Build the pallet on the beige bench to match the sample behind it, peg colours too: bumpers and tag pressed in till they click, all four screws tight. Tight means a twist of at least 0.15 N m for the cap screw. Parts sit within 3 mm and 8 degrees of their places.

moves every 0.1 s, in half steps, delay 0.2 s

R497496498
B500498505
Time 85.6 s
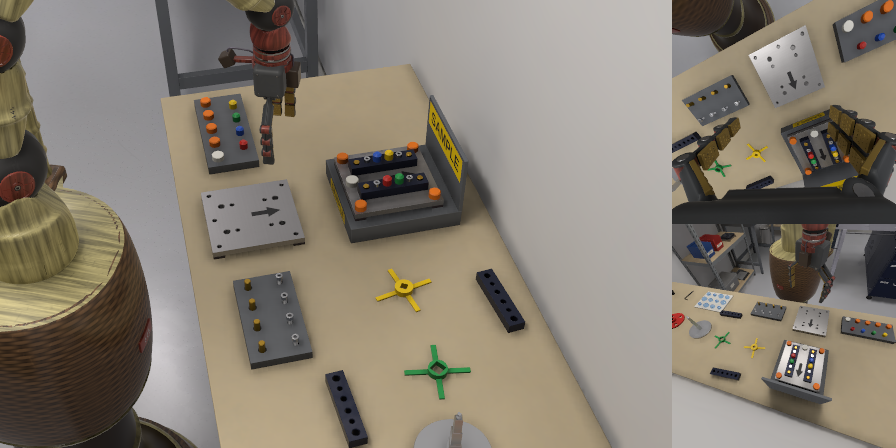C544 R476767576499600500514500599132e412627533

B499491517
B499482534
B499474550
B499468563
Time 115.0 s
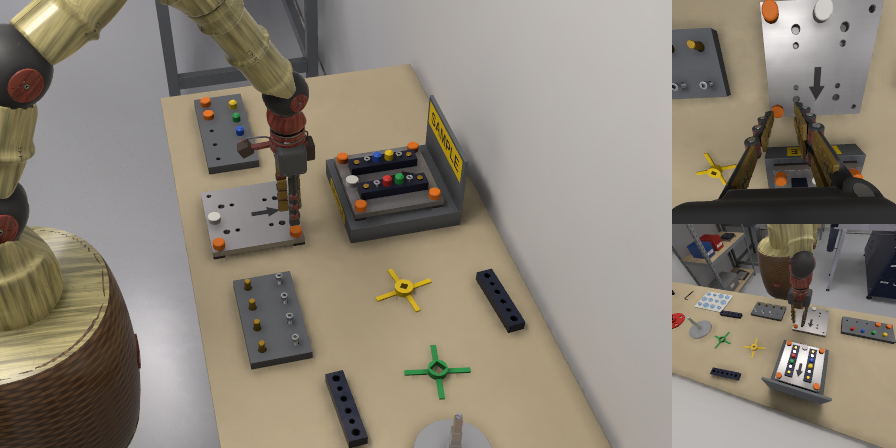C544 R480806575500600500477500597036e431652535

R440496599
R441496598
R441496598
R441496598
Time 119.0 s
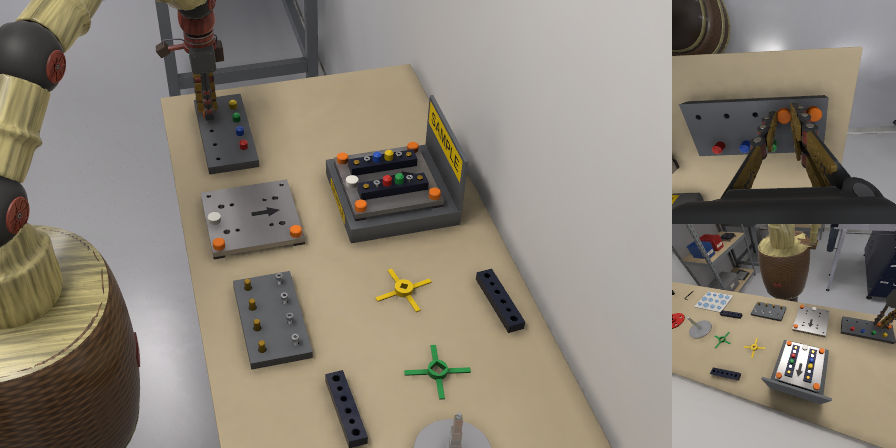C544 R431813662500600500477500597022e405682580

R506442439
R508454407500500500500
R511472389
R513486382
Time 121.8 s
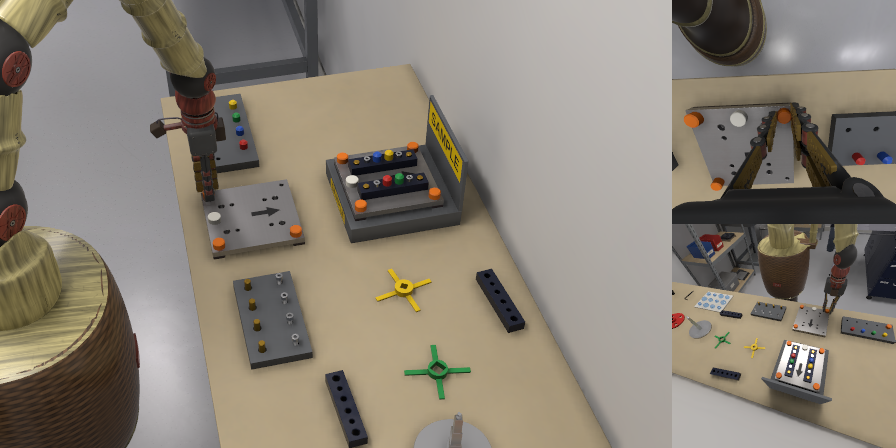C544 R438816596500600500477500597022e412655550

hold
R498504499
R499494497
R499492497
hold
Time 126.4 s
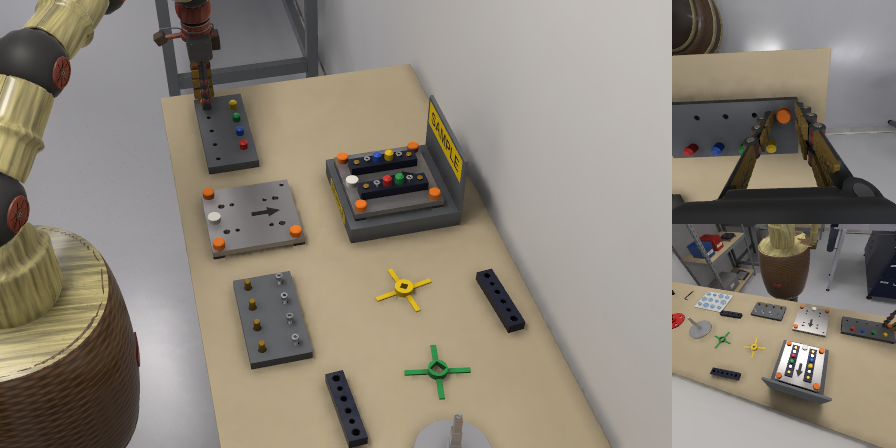C544 R429815675500600500477500597036e403693586

Re504508509
hold
hold
hold
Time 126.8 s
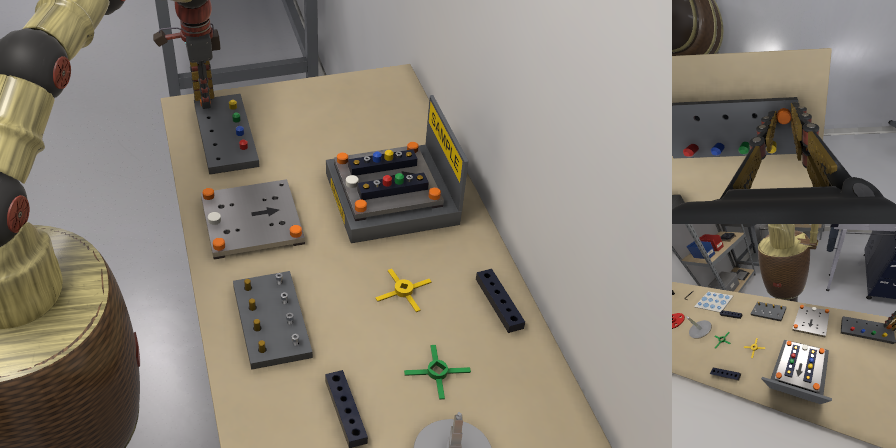C544 R428816675500600500477500597023e403692586

R499494497
R499484497
R500470496
R503450490
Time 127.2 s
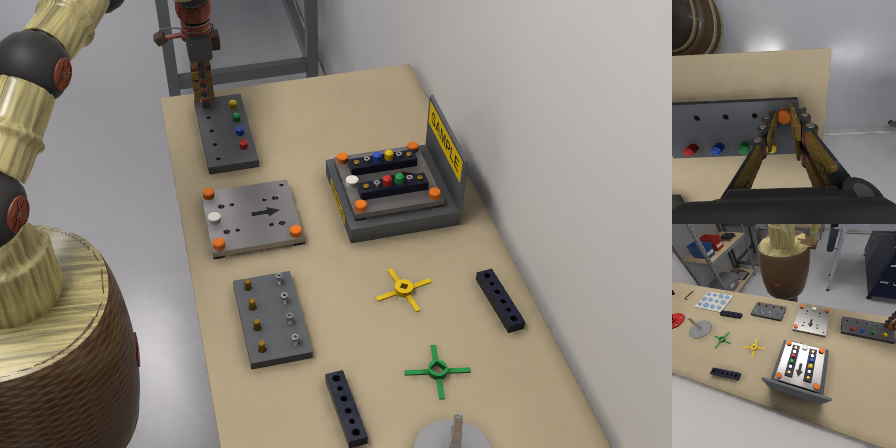C544 R428815675500600500477500597022e404692586

R510440478
R528442452
R545454427
R557470413
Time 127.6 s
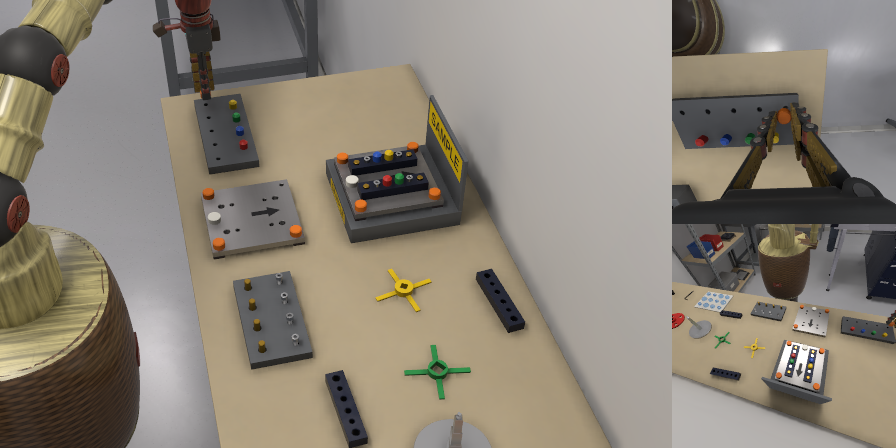C544 R430806672500600500477500597022e404682582

R560486408
R559496407
R559496407
R559494407
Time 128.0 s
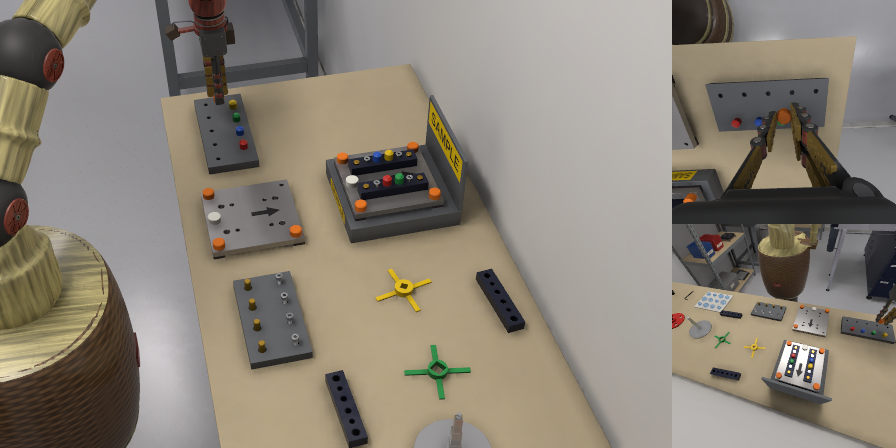C544 R442802654500600501477499597022e411671572

R559496407
R559496407
R560496408
R561496406
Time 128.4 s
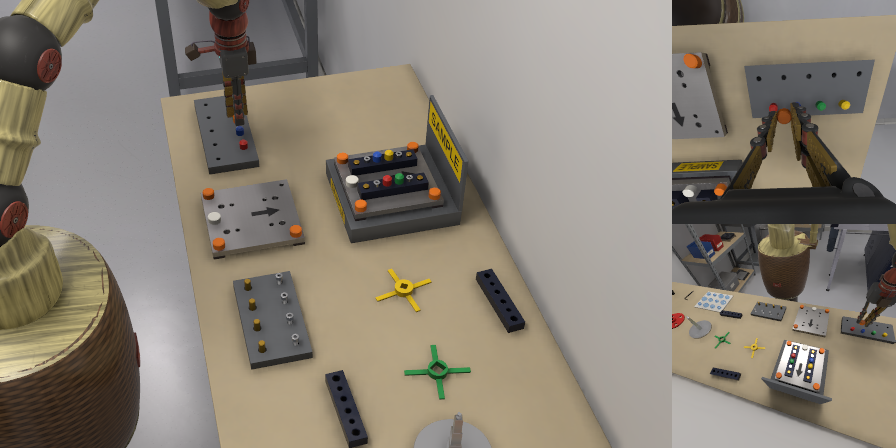C544 R454802636500600501477499597022e417664562

R560498405
R559506407
R555518414
R542532432
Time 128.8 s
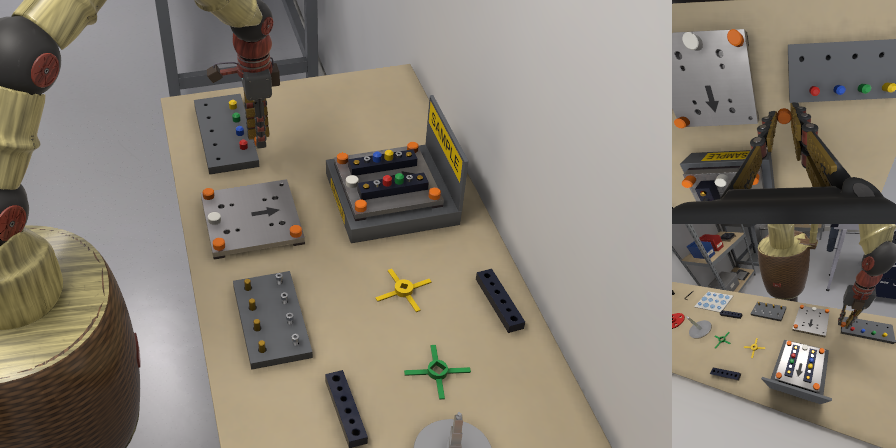C544 R467802617500600501477499597022e424659553

R528540456
R511536477
R503524490
R499508497
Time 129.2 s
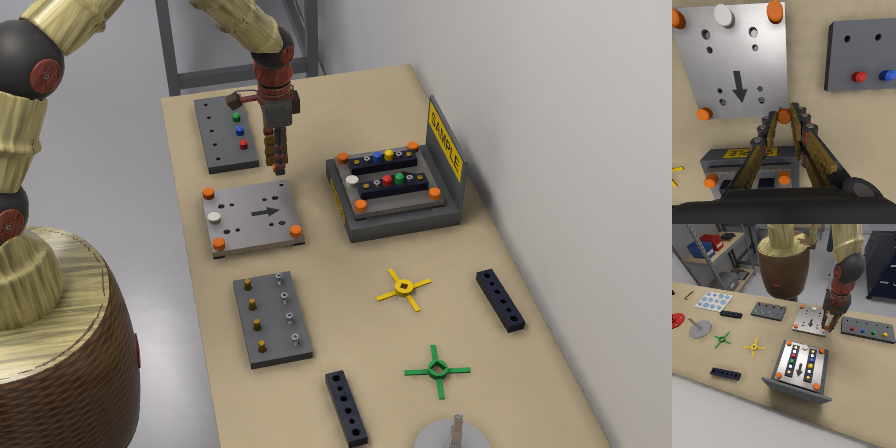C544 R475809605499600500477500597022e430662550

R498500496
hold
hold
R498500499
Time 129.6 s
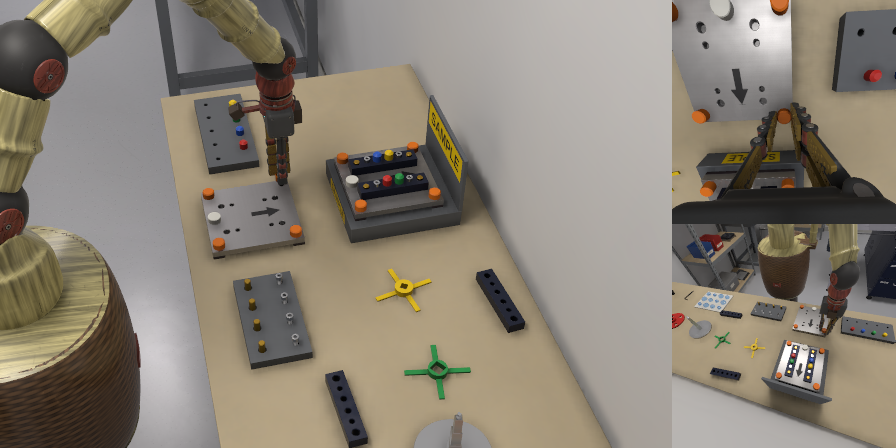C544 R475812604500600500477500597022e430663551

R497506501
R498510499
R498510499
R499512497
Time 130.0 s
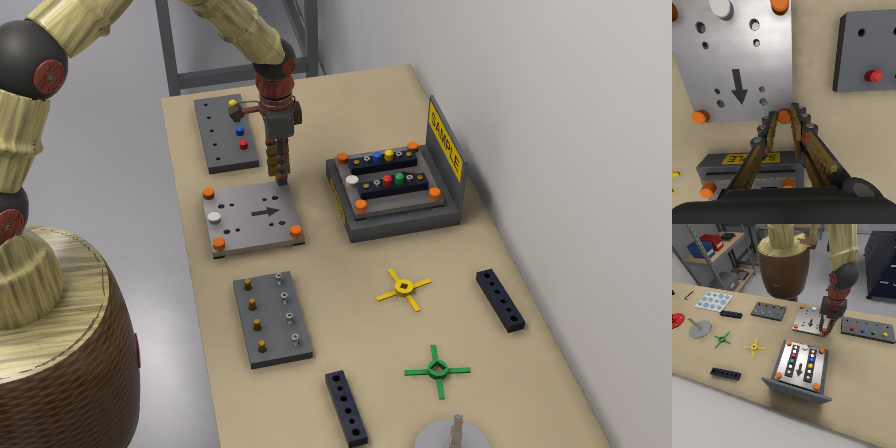C544 R475813605500600500477500597022e430664551

R498516496
R499516497
R498518496
hold
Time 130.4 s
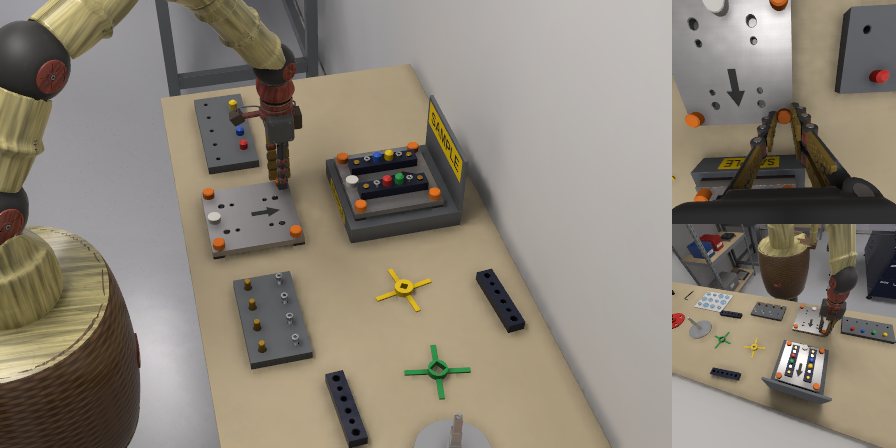C544 R475816605500600500477500597022e431666552

hold
R499506497
R499494497
R499492497
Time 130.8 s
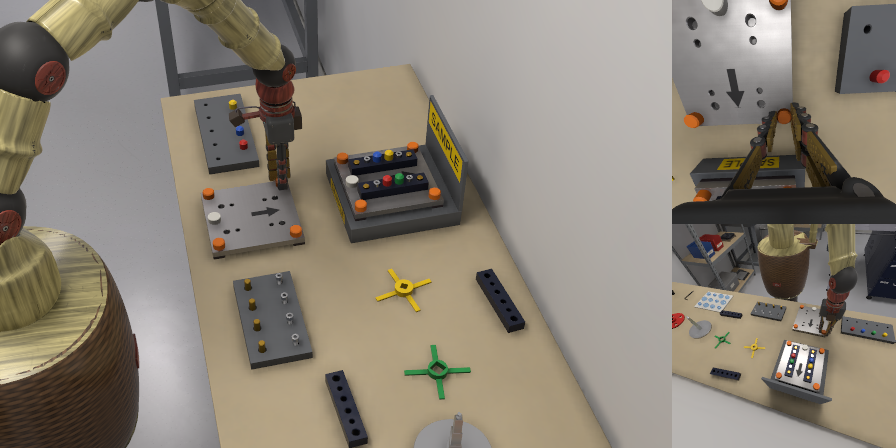C544 R475816605500600500477500597022e431666552

hold
hold
R499492497501500498510
R499492497500500500509
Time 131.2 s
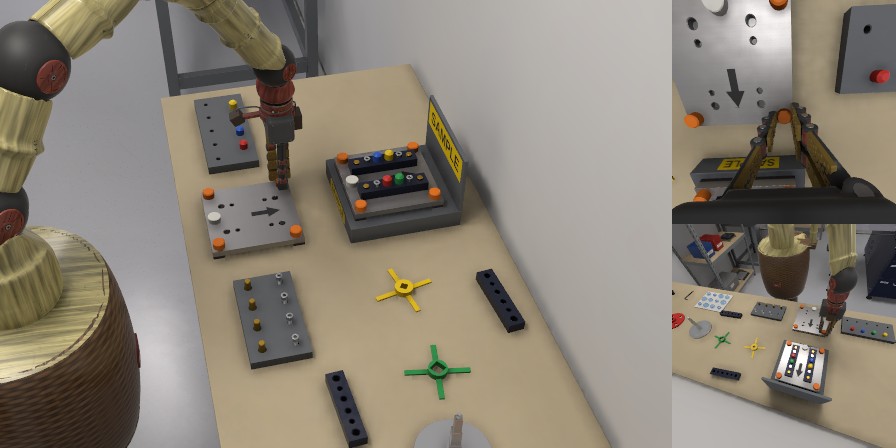C544 R475816605500600500477500597022e431666552

Re506500510
hold
hold
hold
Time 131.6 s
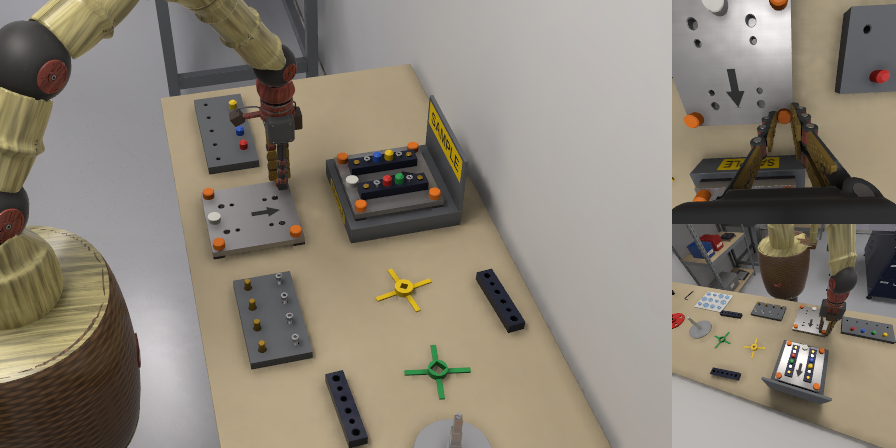C544 R475815605500600500477500597025e431665552

R498490499
R498476499
R497462489501500498493
R494452471
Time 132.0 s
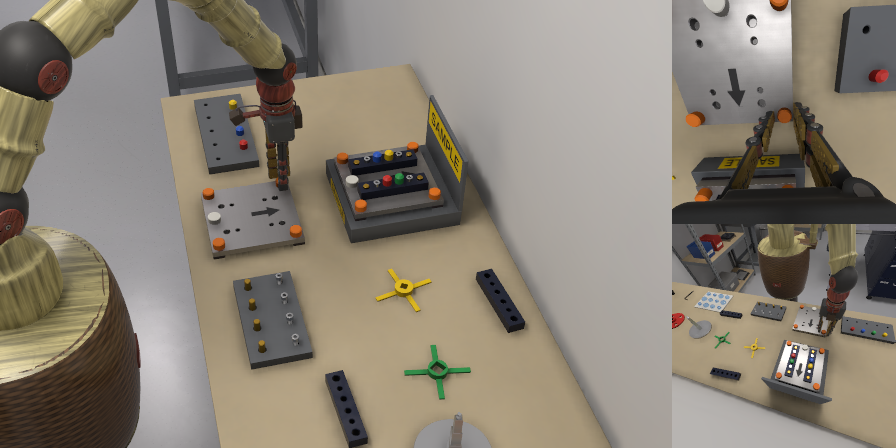C544 R475814605500600500477500597031e431664552

R489454440
R483466409
R479482388
R480490382
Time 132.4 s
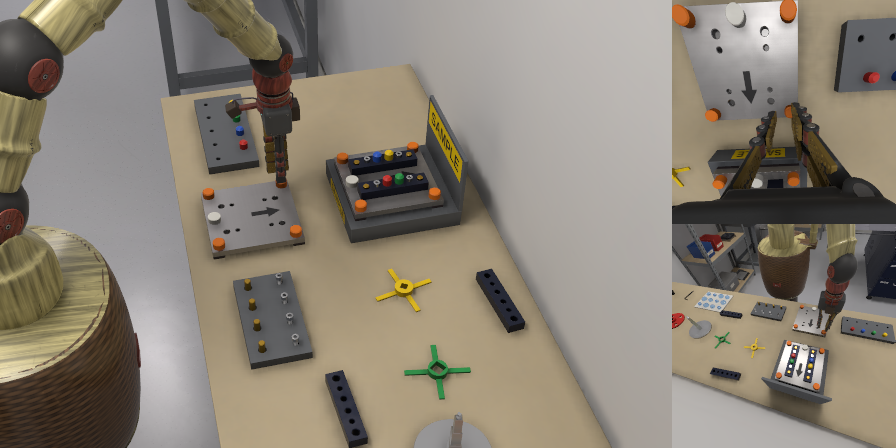C544 R474806597501600501477499597024e428654543

R479496381
R479498381
R479498381
R479496381
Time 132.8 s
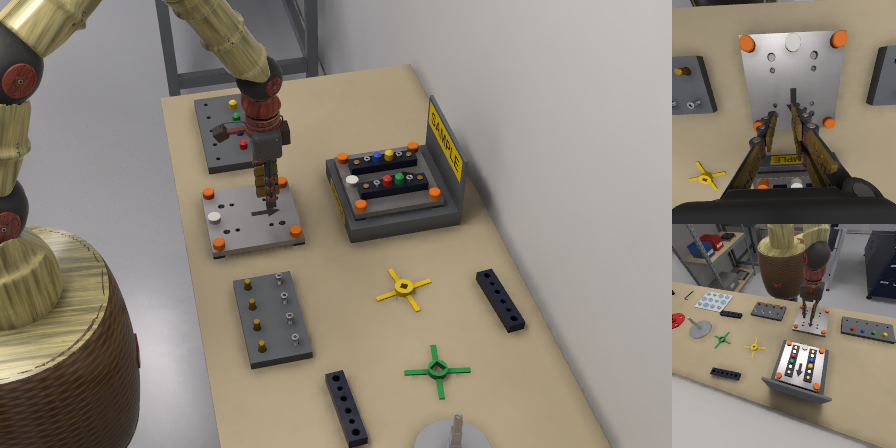C544 R469805573501600501477499597024e426647531

R480498380
R480500380
R482506392
R484512412497500501500
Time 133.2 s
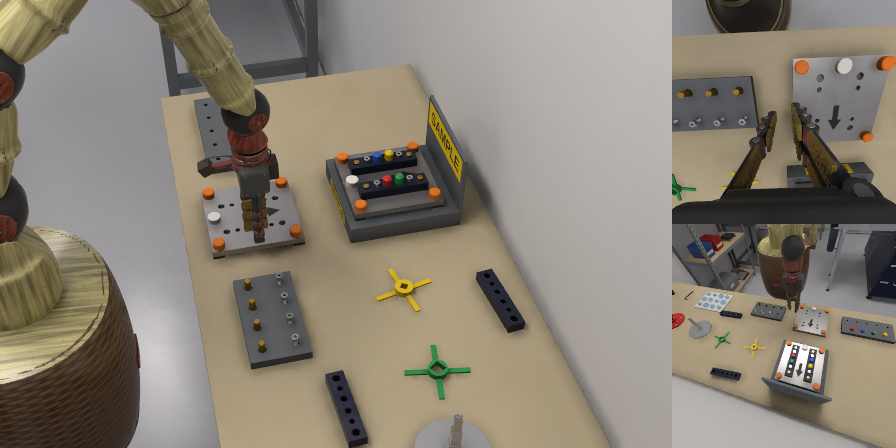C544 R465805549500600502477499597024e425642518

R490516438
R493518464
R497514485
hold
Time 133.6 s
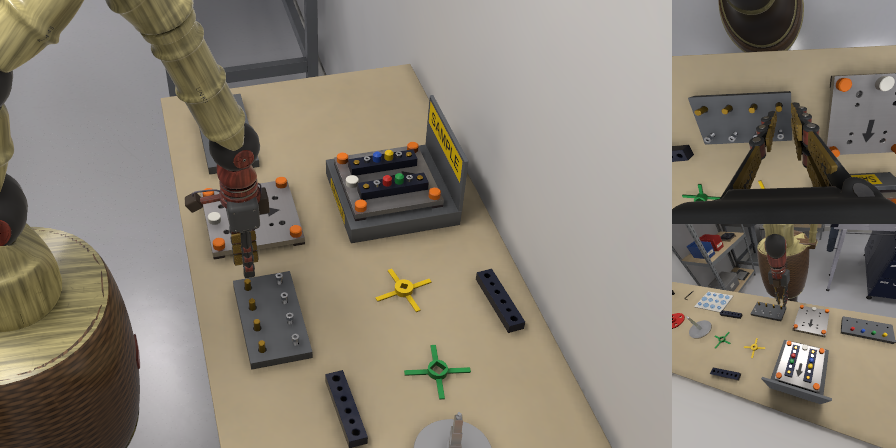C544 R462808533500600501477499597024e427642513

R499498497
hold
R498496496
R498506499
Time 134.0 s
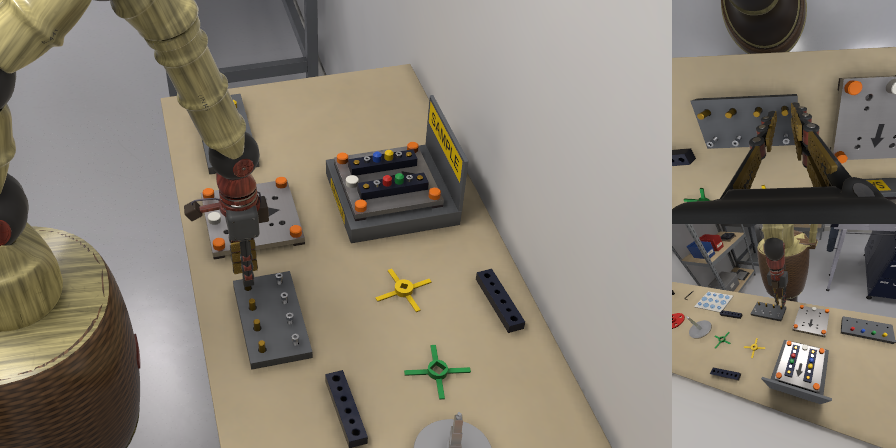C544 R462809532500600500477500597024e427643513

R497520501
R497528501
R500522500
R499512497
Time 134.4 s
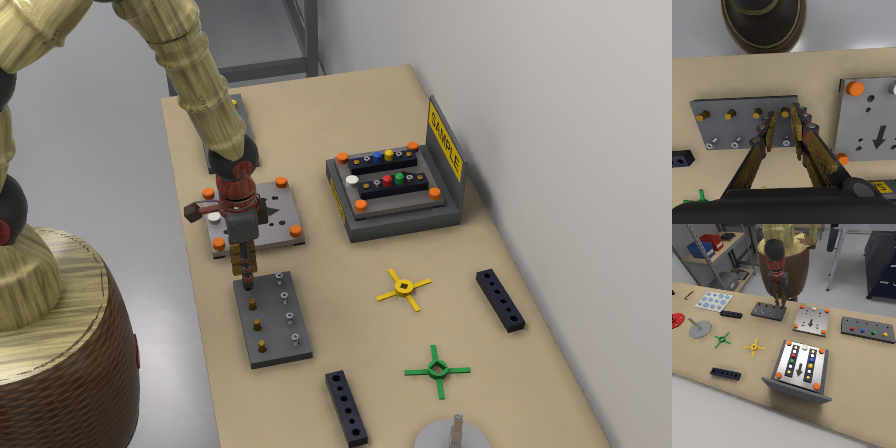C544 R462812532500600500477500597024e430645515

hold
hold
hold
R498496499500500500476
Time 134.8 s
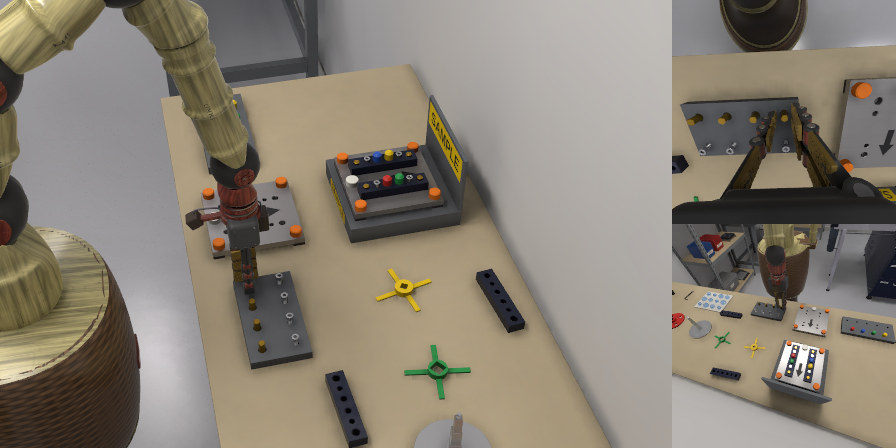C544 R462815532500600500477500597024e431647515

hold
hold
hold
hold
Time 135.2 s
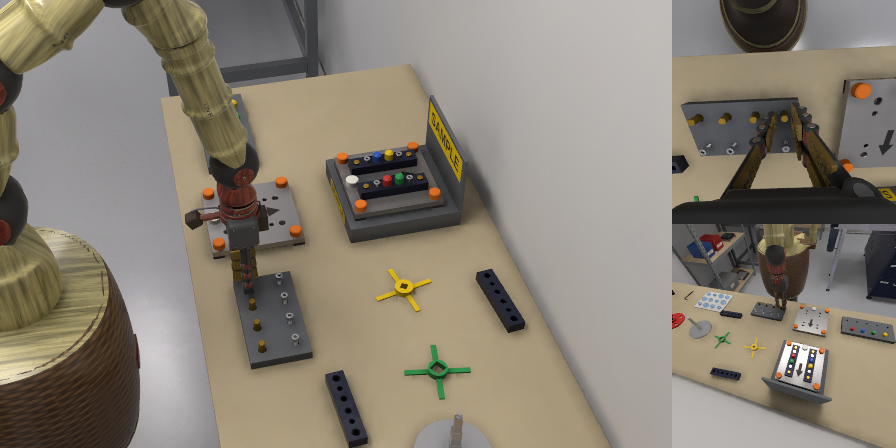C544 R462815532500600500477500597024e431647515

hold
hold
hold
hold
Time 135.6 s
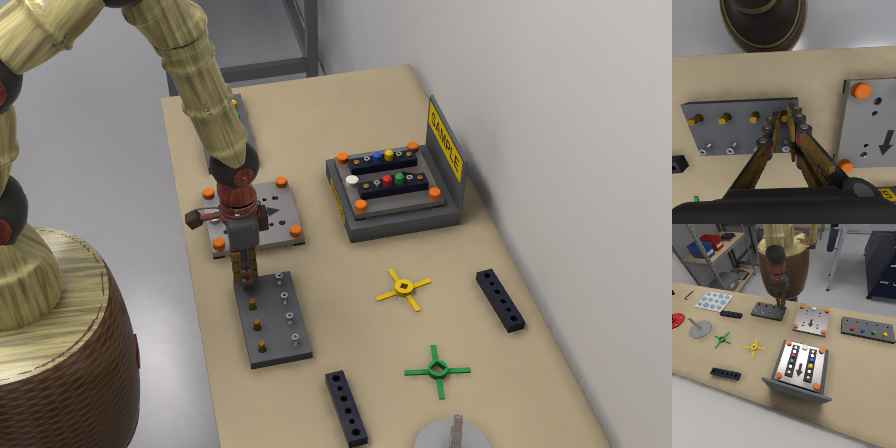C544 R462815532500600500477500597010e431647515

hold
R499488497
R499472497
R501452503
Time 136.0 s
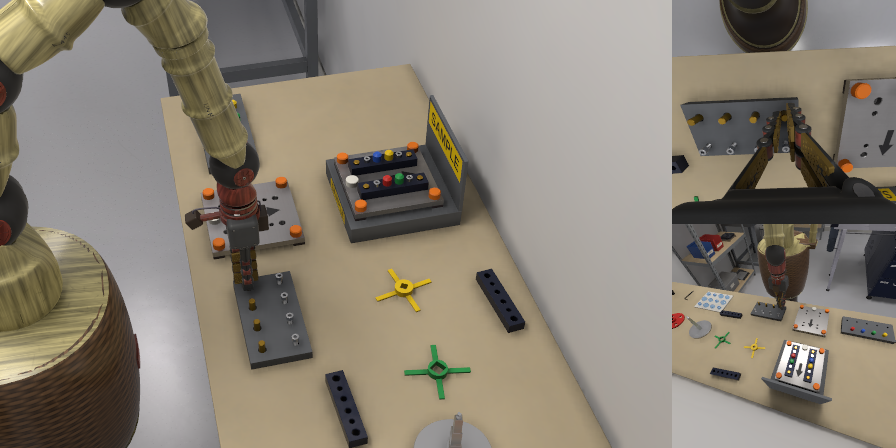C544 R462815532500600500477500597009e431646515

R501440510
R503440534
R507448567
R515462594
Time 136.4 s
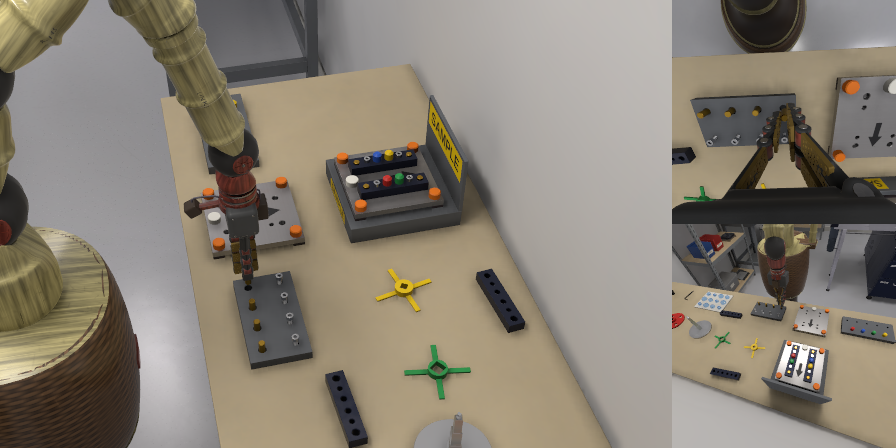C544 R462805534500600500477500597009e424640513

R517480607
R516492609
R516496609
R516496609
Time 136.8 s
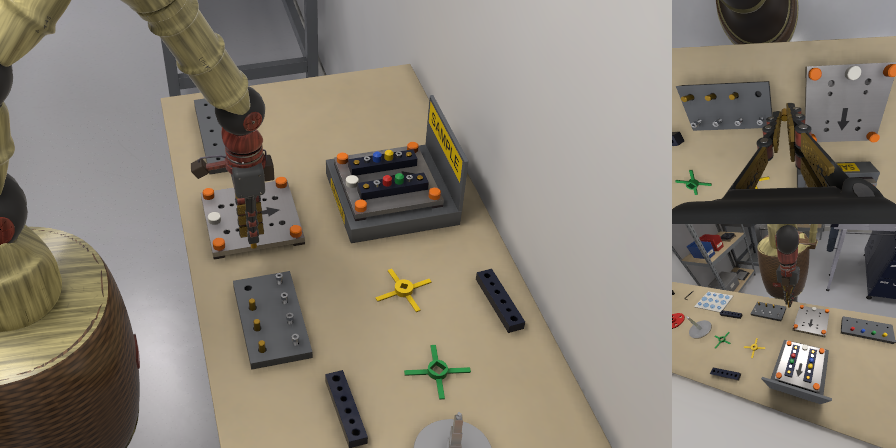C544 R465799553500600499477501597009e422641522

R516498609
R514502608
R515512606
R514524591
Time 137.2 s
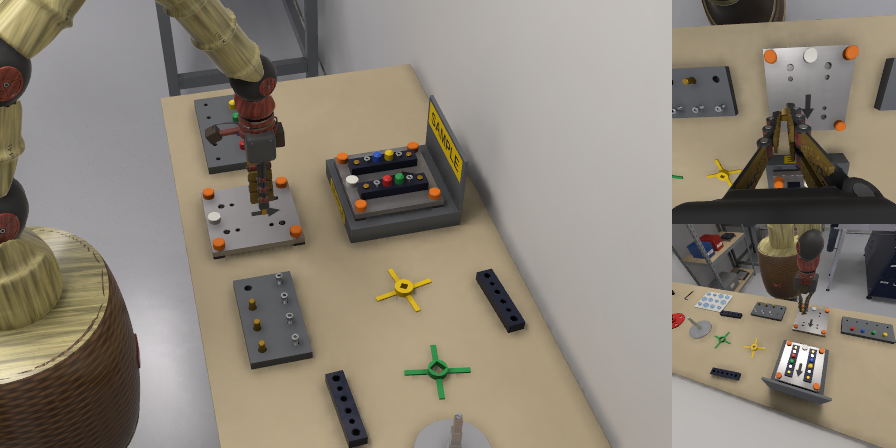C544 R469799576500600499477501597009e424647534

R508538565
R504540537
R502532513
R500516500
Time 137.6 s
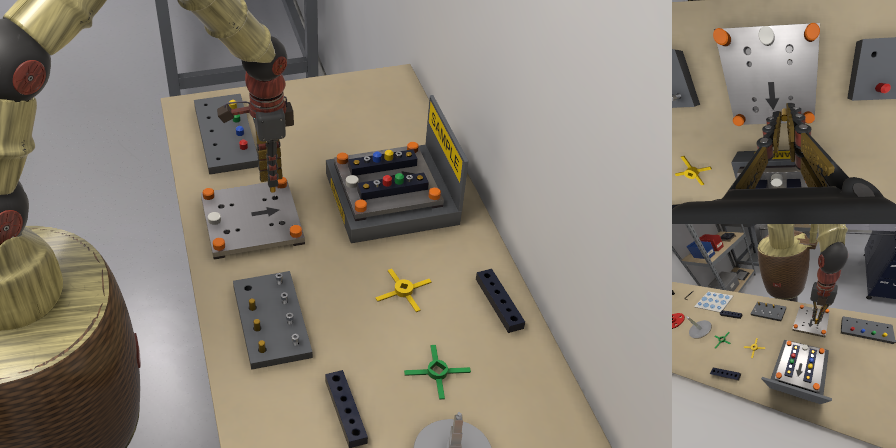C544 R472806593500600499477501597009e427656544

R499504497
hold
hold
R499502497
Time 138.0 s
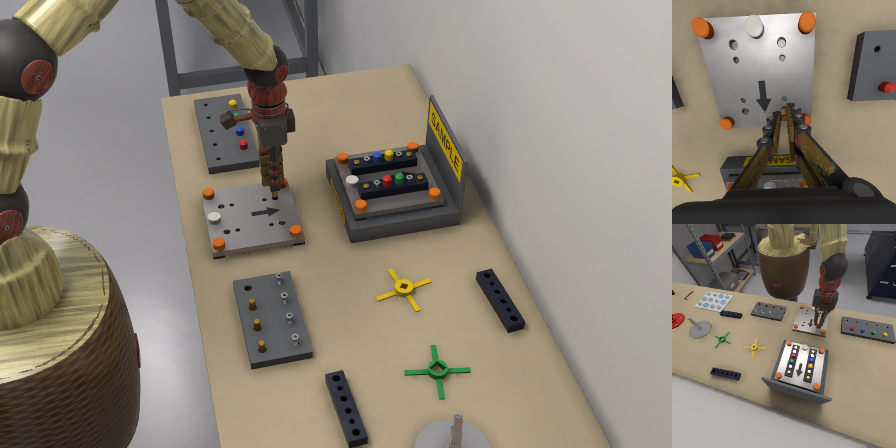C544 R472809594500600500477500597009e428657545

R499508497
R499510497
R498508499
R497506498
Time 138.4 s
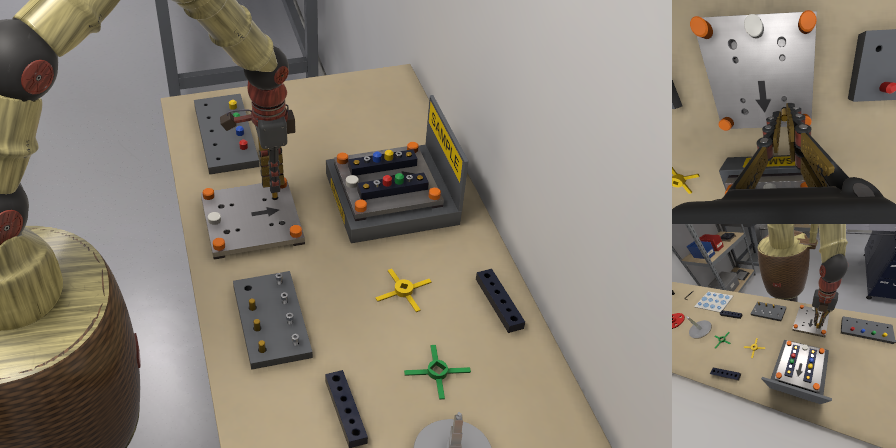C544 R472811594500600500477500597009e429658546

R498506496
R499506497
R499506497
hold
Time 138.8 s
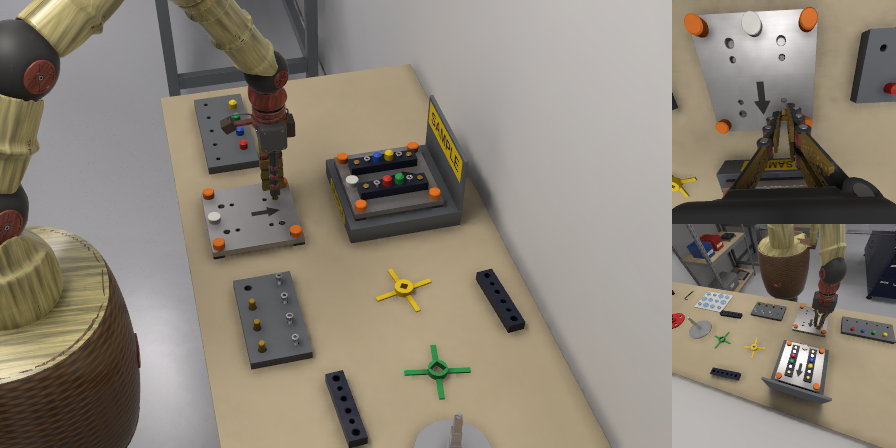C544 R472813594500600500477500597009e430660546

hold
R498500499500500500510
R498500499500500500509e507502511
Re507506508
hold
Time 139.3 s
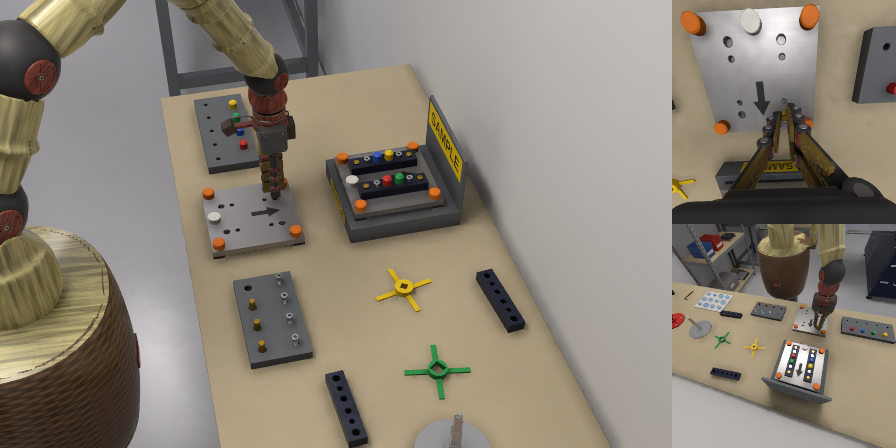C544 R472814594500600500477500597009e430660547

hold
R498498496
R498492496
R498482496
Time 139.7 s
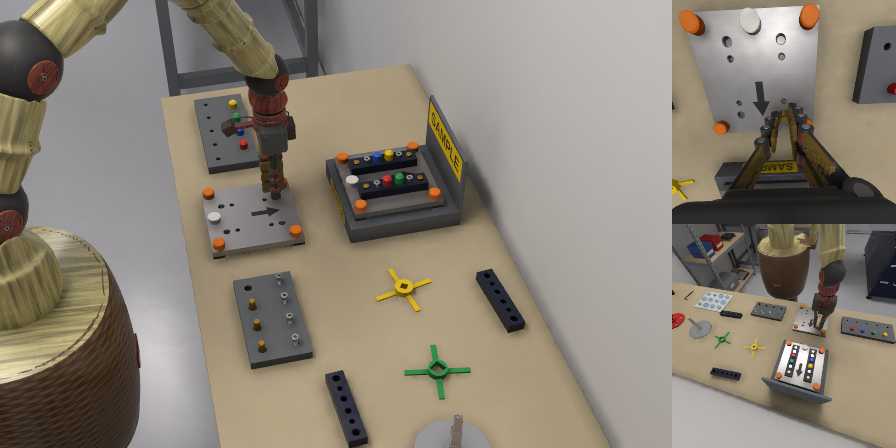C544 R472814595500600500477500597018e430660547

R499468495500500500506
R497458477
R497456454
R493466420
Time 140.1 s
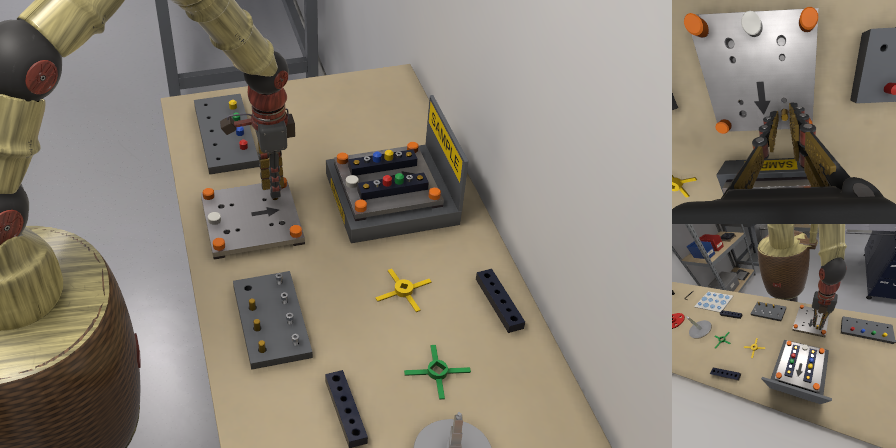C544 R472810594500600500477500597018e428656545

R490478394
R488490382500500500500
R489496380
R489498380
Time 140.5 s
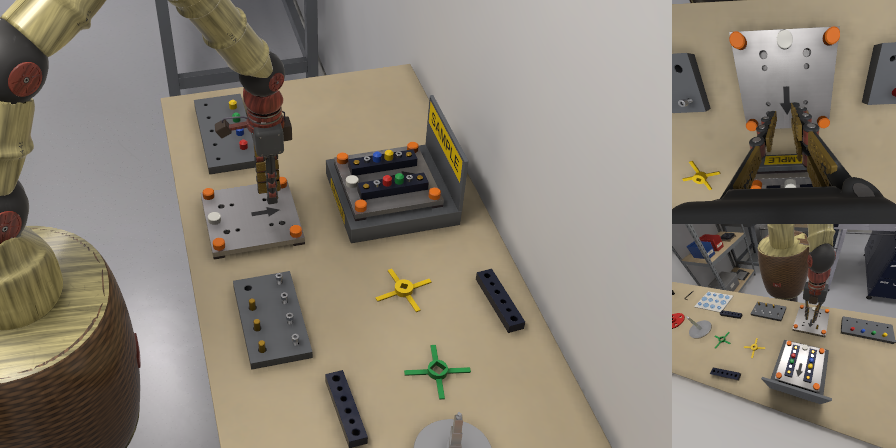C544 R470805577500600501477499597024e427648533

R489498380
R489496380
R487498379
R487498379
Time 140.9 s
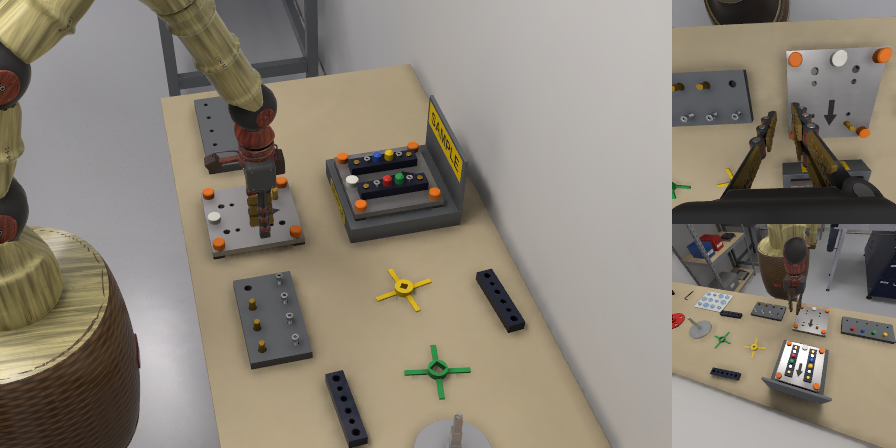C544 R468805553500600501477499597024e426643520

R489502383e513488450
R492508398e519496460
R494514423e522504471
R494520450
